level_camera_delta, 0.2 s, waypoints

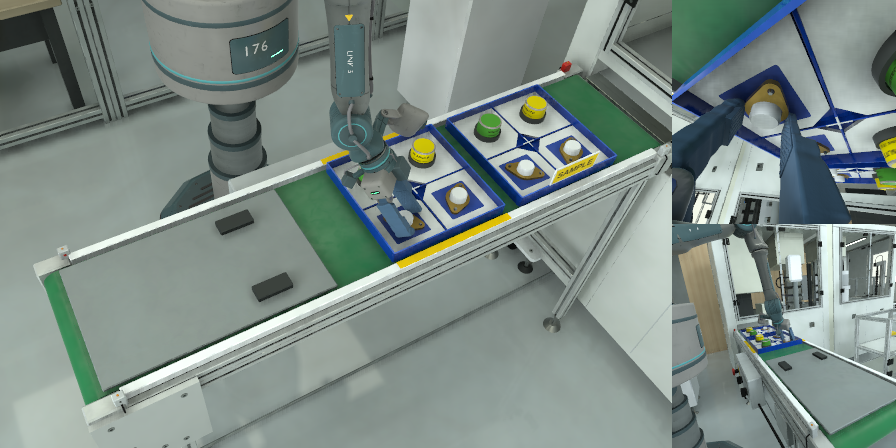R 194 1003 843, 54 84 -8, 27 -8 96, 48. Camera 1030, 3 78 62, 100 -4 0

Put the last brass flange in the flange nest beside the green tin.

R500500500500500500487
